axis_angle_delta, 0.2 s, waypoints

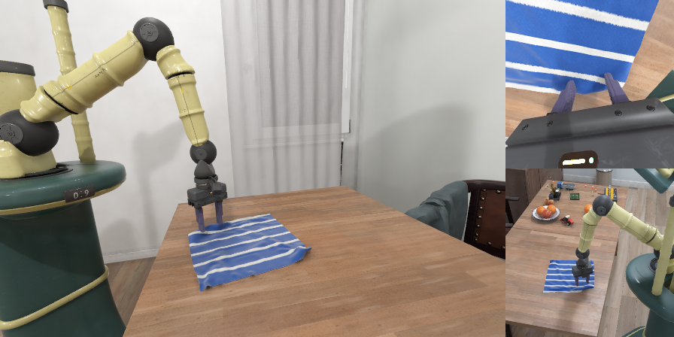R 354 304 35, 0 1 -100, -20 -98 -1, 54. Camera 847 -144 339, -57 80 -21, 82 57 -5

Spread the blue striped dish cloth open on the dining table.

position: 0.2 -0.1 -0.6; rotation: 0.63 -0.68 0.39 0.1
